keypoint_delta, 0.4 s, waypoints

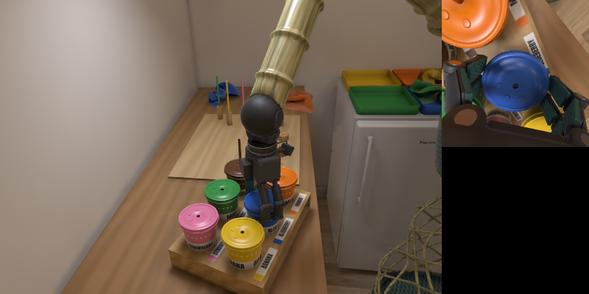R 61 514 617, 0 100 0, 26 0 -97, 93. Camera 1438, -4 49 87, 100 8 0

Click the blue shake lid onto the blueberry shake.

R501500501496500512503500487
